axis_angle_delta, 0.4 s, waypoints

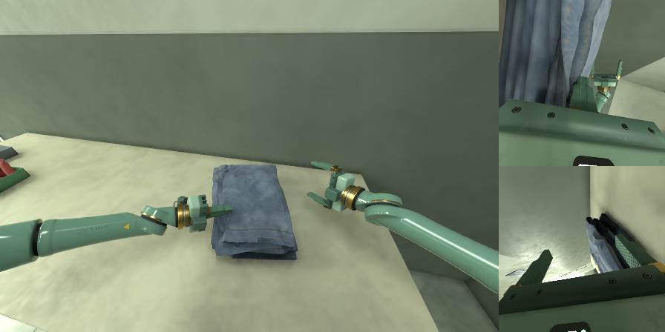R 609 -223 941, 82 53 -24, -28 -1 -96, 110. L 520 69 892, 36 -90 -24, 9 -22 97, 0. Base. Head 0 37. Camera 176 0 1330, 80 0 -60, 0 -100 0

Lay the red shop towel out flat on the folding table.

right position: 0.0 0.0 0.0; rotation: -0.15 -0.88 0.46 0.1
left position: 0.1 0.0 3.0; rotation: 0.88 0.41 0.25 0.1
base: 0.0 0.0 0.0
head: -0.1 0.1
